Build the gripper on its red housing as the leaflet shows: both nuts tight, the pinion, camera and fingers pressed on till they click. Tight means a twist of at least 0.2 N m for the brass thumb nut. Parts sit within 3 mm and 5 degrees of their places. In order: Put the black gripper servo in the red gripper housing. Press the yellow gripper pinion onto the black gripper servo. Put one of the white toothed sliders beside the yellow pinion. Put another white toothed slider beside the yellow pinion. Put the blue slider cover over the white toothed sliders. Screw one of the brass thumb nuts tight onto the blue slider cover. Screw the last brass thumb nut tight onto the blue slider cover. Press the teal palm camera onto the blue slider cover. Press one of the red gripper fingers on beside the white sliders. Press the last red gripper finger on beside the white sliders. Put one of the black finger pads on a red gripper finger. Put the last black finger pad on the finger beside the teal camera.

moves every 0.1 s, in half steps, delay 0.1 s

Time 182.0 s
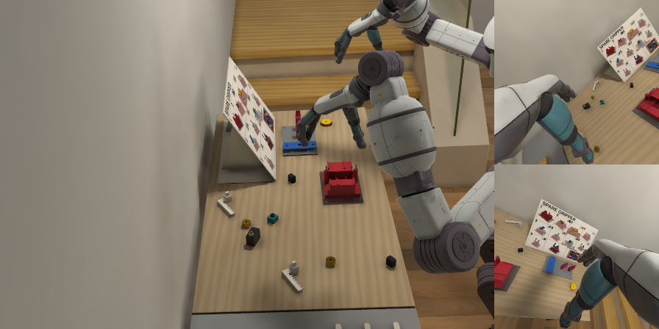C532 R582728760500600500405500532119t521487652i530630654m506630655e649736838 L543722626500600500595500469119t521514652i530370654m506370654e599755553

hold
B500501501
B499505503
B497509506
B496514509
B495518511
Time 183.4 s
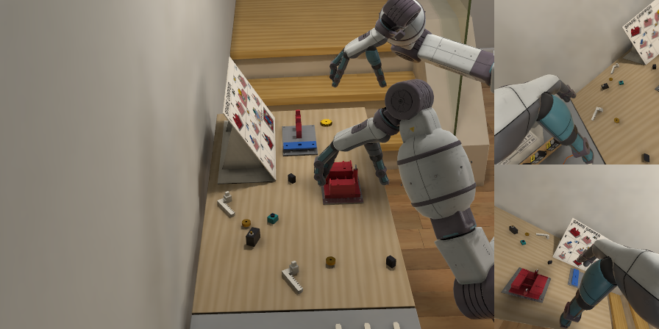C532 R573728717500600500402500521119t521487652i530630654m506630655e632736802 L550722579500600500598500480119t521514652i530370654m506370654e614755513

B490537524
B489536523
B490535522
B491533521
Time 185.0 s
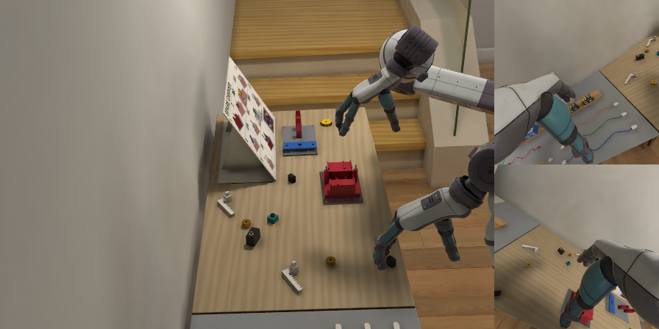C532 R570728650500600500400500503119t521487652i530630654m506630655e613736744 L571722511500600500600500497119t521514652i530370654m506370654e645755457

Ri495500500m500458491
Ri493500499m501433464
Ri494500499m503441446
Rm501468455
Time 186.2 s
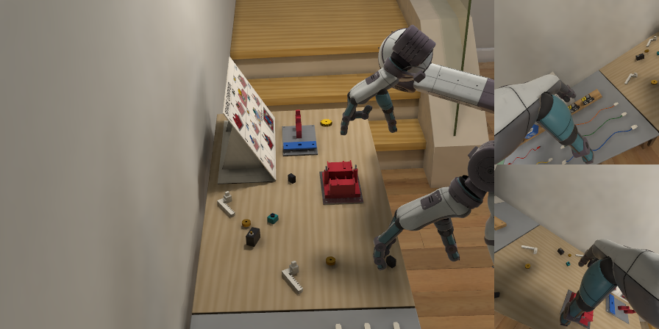C532 R568728650500600500400500504075t522490653i522617655m508555593e614733745 L571722511500600500600500497119t521514652i530370654m506370654e645755457

R405500486498510501500t500511500i500490500e506426494 Le502496499
R394502486499510503500t500511500i500489500e490448478
R388504484499512503500t500511500i500489500e470482459
R389512482499512503500t500511500i500489500e464498451
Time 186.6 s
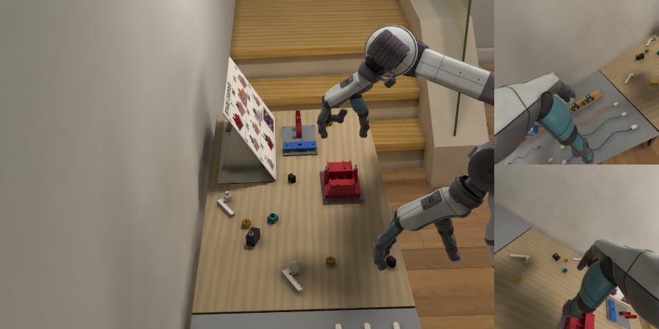C532 R548728647501600501401501511055t522504653i522604654m508555593e613720742 L571722511500600500600500497119t521514652i530370654m506370654e646755457

R396530482499512503500t500511500i501489500 Le497504502
R404546484499512503500t500510500i500495500
R411568488499512503500t500510500i500496500e474528466
R415580488500512504500t500510500i500497500
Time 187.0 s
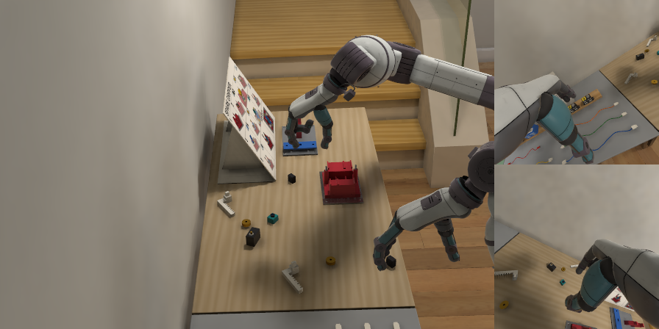C532 R526734643502600500402502520036t522517653i522592654m508554593e605722731 L571722511500600500600500497119t521514652i530370654m506370654e645755457

R425588489500512504500t500501500
R431594490499510503500t500509498i501486498m500500498
R435594490499512503500t500501500i500499500m501500500e483542473
R439600488499512503500t500502500i500499500m500500501
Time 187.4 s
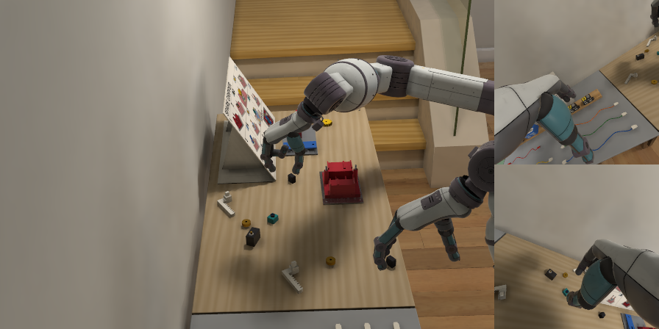C532 R509752641501600500404501528026t522524653i523587654m508554592e599729724 L571722510500600500600500497119t521514652i530370654m506370654e646755457

R440604490499512503500t499500501i499506501e480562463
R441608492499512503500t500501500e480562461
R446600493499510503500
R454580491499508503500
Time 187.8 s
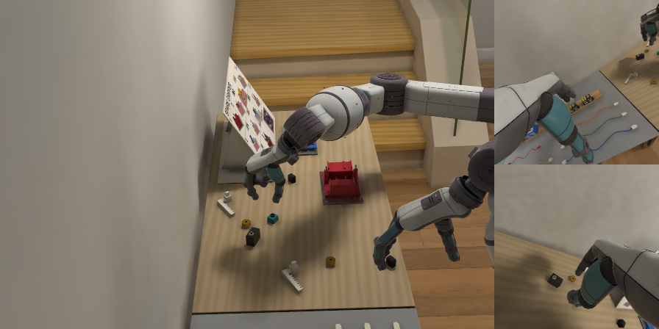C532 R495775639501600499407501537023t521527653i522588655m508554593e595740715 L571722511500600500600500497119t521514652i530370654m506370654e645756457

R468558492501506502500
R479538496501504502500
R489518497
R497508499499502503500
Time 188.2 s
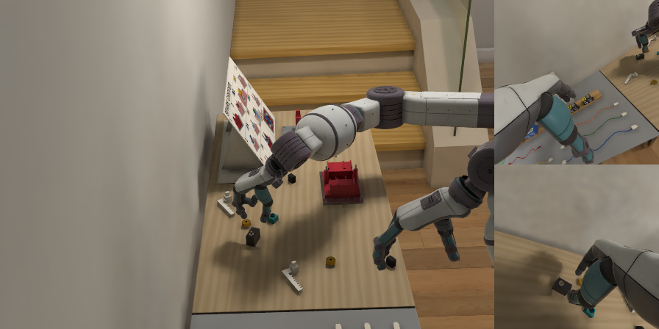C532 R487788638501600500409501542023t521528653i522588655m508554593e593747709 L571722511500600500600500497119t521514652i530370654m506370654e645755457

hold
hold
hold
hold
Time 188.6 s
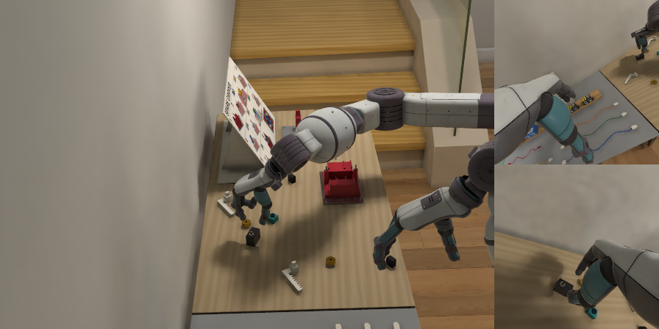C532 R487789638500600499409500542023t521528653i522588655m508554593e593747709 L571722511500600500600500497119t521514652i530370654m506370654e645755457

hold
R501500497
hold
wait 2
R500510500
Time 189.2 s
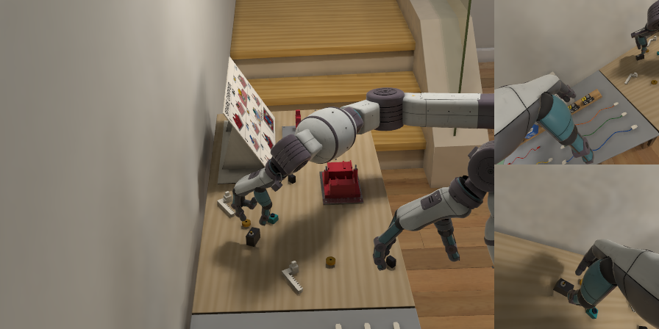C532 R487789637500600499409500542023t521528653i522588655m508554593e593747709 L571722511500600500600500497119t521514652i530370654m506370654e645755457

R500520500
R499532498502500499500
R499538498e502510499
R501534497
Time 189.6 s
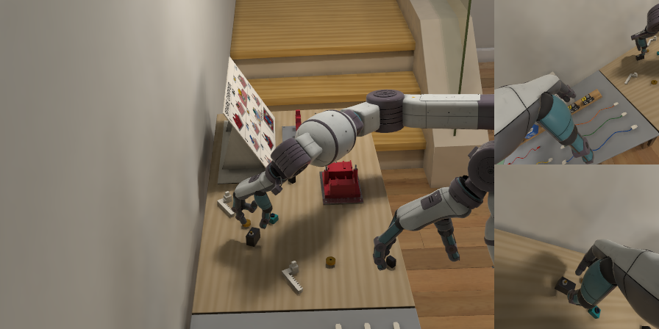C532 R487793637500600500409500542023t521528653i522588655m508554593e593750708 L571722511500600500600500497119t521514652i530370654m506370654e645755457

R502524499t500502500i500499500
R502518499t500505500i500495500
R500514500
Rt500504500i501495500
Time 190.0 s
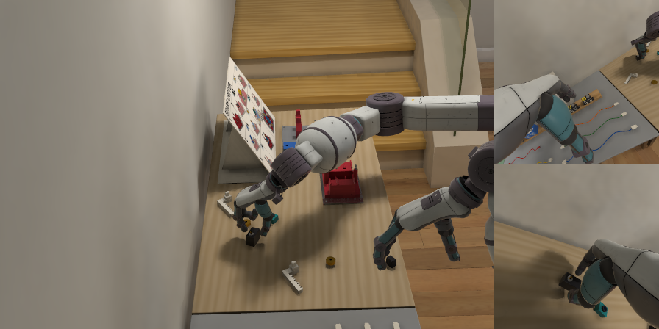C532 R487799637500600500409500542021t522529653i522587655m508554593e593752708 L571722511500600500600500497119t521514652i530370654m506370654e645755457

Rt500504500i501495500
Ri501495500
Rt500503500i500495500
Rt500504500i500495500
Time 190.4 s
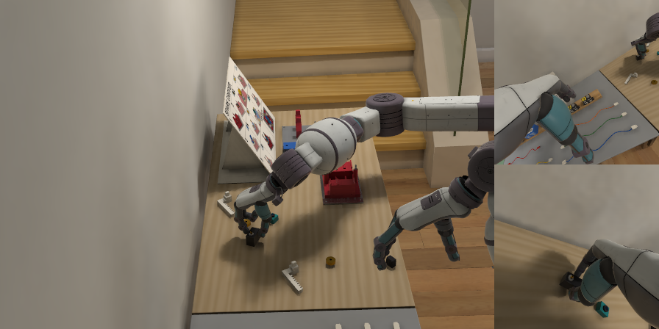C532 R487800637500600500409500542013t522534653i524581655m508554593e593752708 L571722511500600500600500497119t521514652i530370654m506370654e645755457

Ri500495500
Rt500504499i501495499
Rt501514496i502485495m500500497
Rt502524492i504476491m500499496
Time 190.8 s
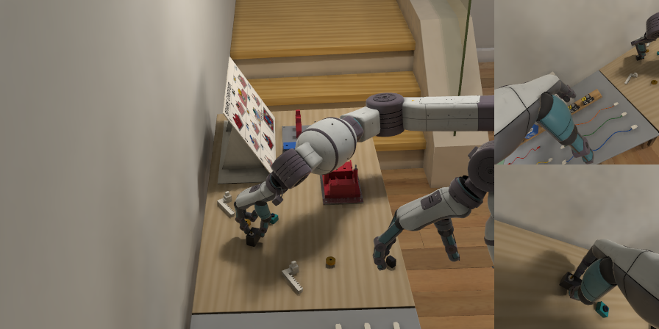C532 R487799637500600500409500542010t522536653i523578655m508554593e593752708 L571722511500600500600500497119t521514652i530370654m506370654e645755457

R500494500t503527491i505475490
R501484502500498500500t503528491i505474490m500500496
R505472504500490500500m500500496
R511464508500480500500m501500496
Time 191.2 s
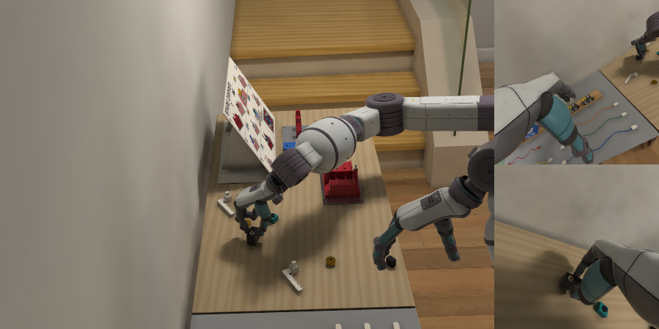C532 R487798637500600500409500542007t521538653i526576655m508554589e593752709 L571722511500600500600500497119t521514652i530370654m506370654e645755457

R518456513500466500500t505527491i502473489m501500496
R525450520500454500500e527480565
R530448525498446501500m500500496e535482575
R533450527497440499500e535482572
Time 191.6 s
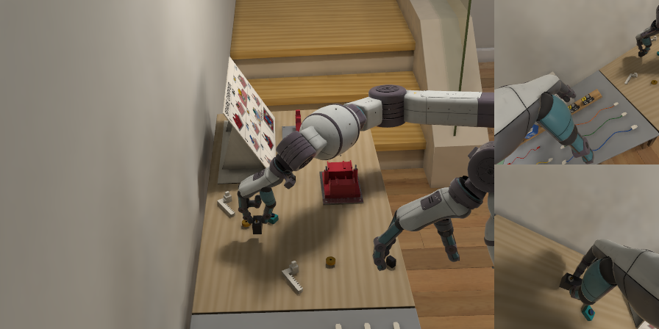C532 R491789640500600501402500519007t520538653i524576655m509554584e597748718 L571722510500600500600500497119t521514652i530370654m506370654e645755457

R533452527497436499500t506527491i504474490m500500497
R533452527497434499500
R535456526499436498500m500501498
R535456526499436498500
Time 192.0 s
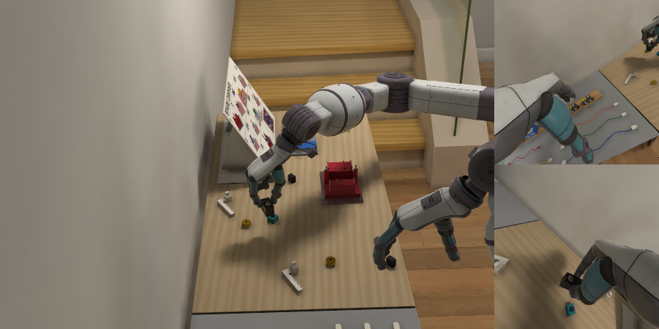C532 R498778645499600501404499472007t521537653i524576655m509554580e604745732 L571722511500600500600500497119t521514652i530370654m506370654e645755457

R536462528498436497500
R538470531496436497500e519502526
R542482534497436499500e518504524
R548490537499436498500
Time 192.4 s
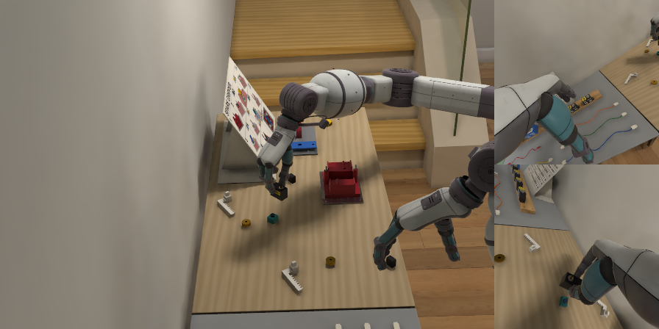C532 R507770651499600500428500431008t521537653i524576655m509555579e609745739 L571722510500600500600500497119t521514652i530370654m506370654e645755457

R551498538500434496500
R552502540500434496500
R551502538499436498500
R549500539501436497500e503504501
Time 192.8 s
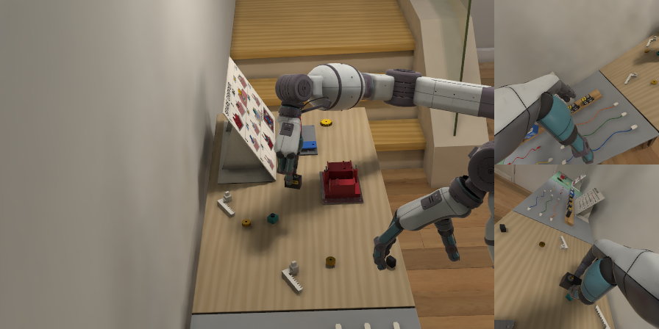C532 R517769660499600500469499405008t522537653i524576655m509555579e612748743 L571722511500600500600500497119t521514652i530370654m506370654e645755457

R551502538501436497500e495498496
R551500538501436497500e494498494
R551502538503434496500e492500490
R551500538503434496500e493496492
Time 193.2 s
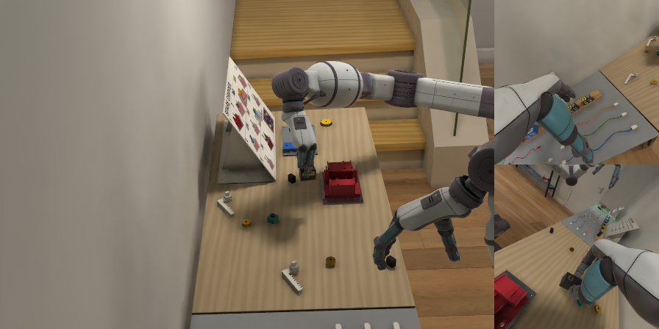C532 R529769668498600499517499401008t522537653i524576655m509555579e613749744 L571722511500600500600500497119t521514652i530370654m506370654e645755457

R549504539503436496500e494494494
R546508538503436496500e498474501
R548514537503436496500e503454510
R548520537503436498500e509442516
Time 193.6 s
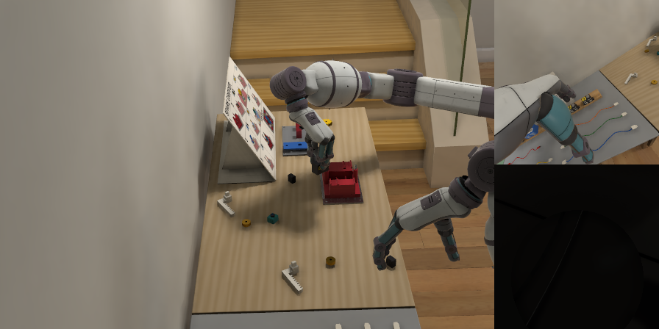C532 R539770677498600499561500421008t522537653i524576655m509555579e613747744 L571722511500600500600500497119t521514652i530370654m506370654e645755457

R548526537502436499500e511442517
R546528534502436499500e512444514
R544528535503438498500e514448513
R543530531503442498500e513452511
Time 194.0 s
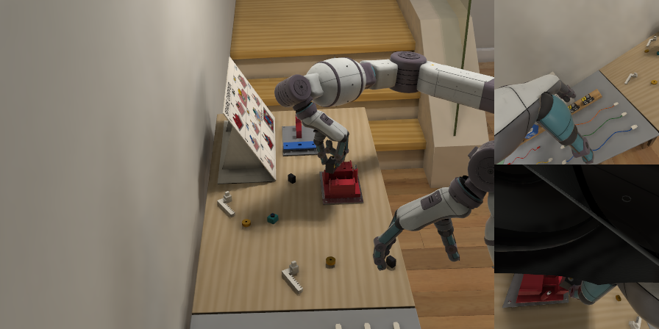C532 R550776684498600498591501458008t522537653i524576655m509555579e617735749 L571722511500600500600500497119t521514652i530370654m506370654e645755457

R534530524501452497500e511456508
R523526517501466497500e506470503
R514518508502480499500e503482501
R506514503e499490498
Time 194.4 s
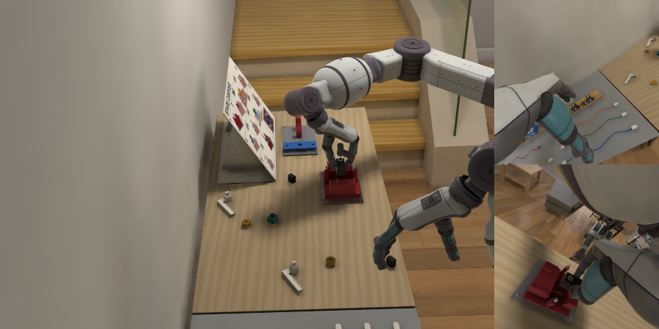C532 R557782690499600498600501493008t522537653i524576655m509555579e619727751 L571721511500600500600500497119t521514652i530370654m506370654e646755457

R501504502502498499500e499492498
Re499494498
hold
hold
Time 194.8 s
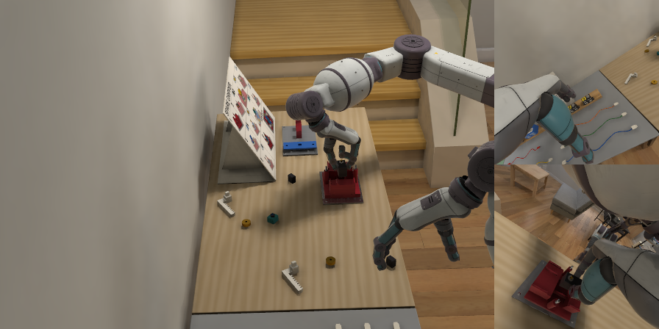C532 R558783690499600499600501497008t522537653i524576655m509555579e620725751 L571722511500600500600500497119t521514652i530370654m506370654e645755457

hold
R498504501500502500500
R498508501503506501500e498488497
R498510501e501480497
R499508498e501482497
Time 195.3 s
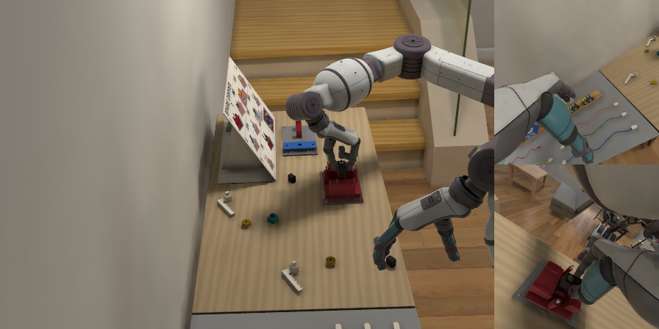C532 R558784690499600500600501495008t522537653i524576655m509555579e620724750 L571722511500600500600500497119t521514652i530370654m506370654e645755457

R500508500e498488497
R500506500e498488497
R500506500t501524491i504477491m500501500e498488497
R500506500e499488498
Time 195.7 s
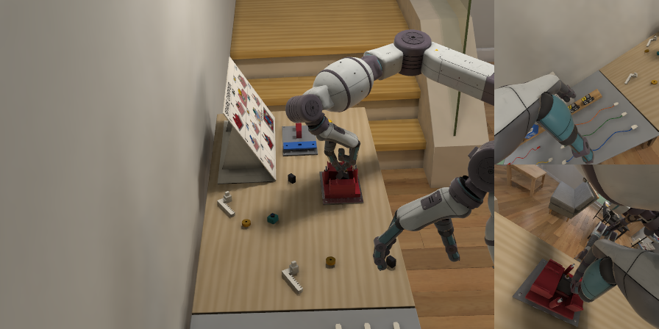C532 R558786690499600500600501494000t524549650i526564651m509555579e619721750 L571722511500600500600500497119t521514652i530370654m506370654e645755457

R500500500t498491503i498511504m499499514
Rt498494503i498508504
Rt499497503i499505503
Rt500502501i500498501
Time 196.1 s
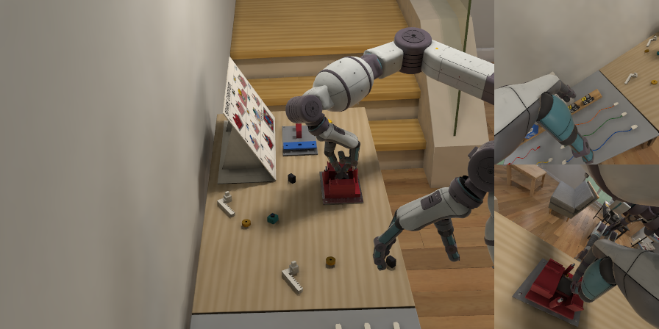C532 R558786690499600500600501494000t522545652i524570654m508554589e619719749 L571722511500600500600500497119t521514652i530370654m506370654e645755457

Rt500505500i501495500
Rt500501500i500498500
R503500501500500504500t500495500i499506500
R506502499500500512500t500490500i499511500
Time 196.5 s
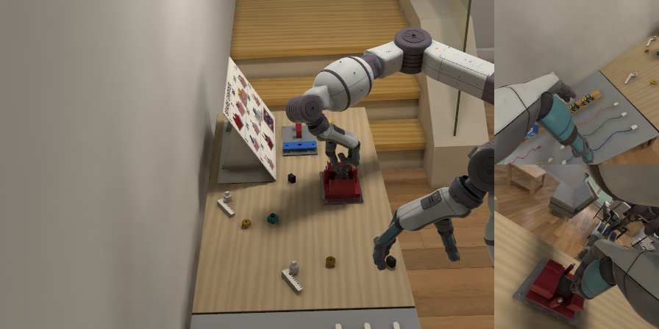C532 R558786690499600500600501494000t522547653i525568655m508554593e619719749 L571722511500600500600500497119t521514652i530370654m506370654e645755457

R513502499500500521500t500488500i499513500
R518504499501500527500t500488500i499512500
R519504501500500530500i499508500
R518506499501500531500
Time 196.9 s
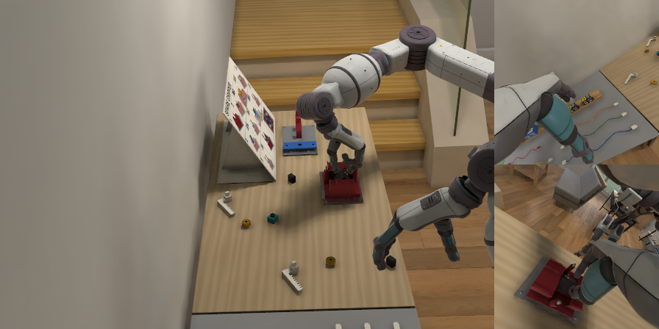C532 R559787690485599501599515494012t521535653i524581655m508554593e625719755 L571722511500600500600500497119t521514652i530370654m506370654e645755457

R518506499500500532500
R520506498499500530500
R520506498499500530500
R518506499501500531500e545502532
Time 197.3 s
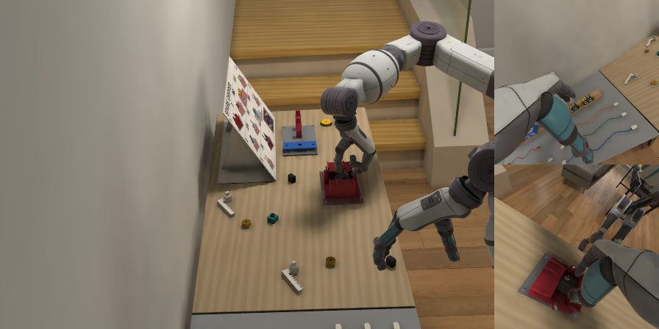C532 R562788690462592502592538494018t521531653i523585655m508554593e635720763 L571722511500600500600500497119t521514652i530370654m506370654e645755457

R518506499501500531500e548502533
R518506499499500530500e546508529
R516506500498500526500
R512504500500500521500
